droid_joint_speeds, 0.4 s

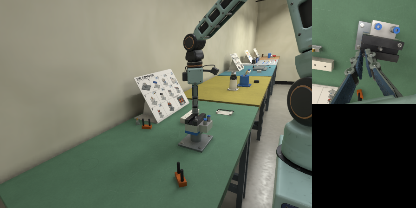R joints 56 17 36 114 -13 53 141, 411 -178 142, 0 0 -100, -43 90 0, 9. Torso joints 356. Base. Camera 115 488 400, 58 -76 -30, -80 -59 -8

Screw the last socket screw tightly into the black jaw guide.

[-0.01, 0.00, 0.00, 0.00, 0.00, 0.00, 0.57, 0.83, 0.000, 0.000, 0.000, 0.000]
